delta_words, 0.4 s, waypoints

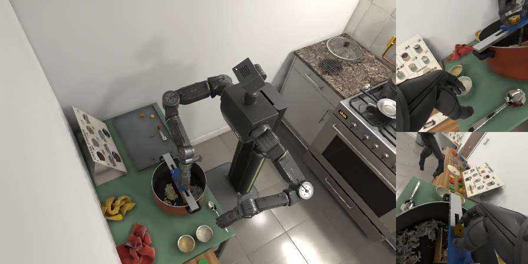R 28 1443 693, 1 100 0, -4 0 -100, 19, tips 9 17 105, 16 59 106, 6 37 59, -8 33 54, -18 33 48. L 221 1497 535, -11 97 21, 88 0 48, 35, tips 13 -15 105, 18 -63 105, 3 -63 105, -10 -64 102, -24 -66 92. Base. Camera 1620, 5 81 59, 100 -6 0

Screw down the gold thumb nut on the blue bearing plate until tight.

R right 0 close 17t491513500i508488499m500500500r500500499l500500500 L right 0 tipaway 0 open 1t500500499i500500500m500500500r500500500l500500500 B500500500
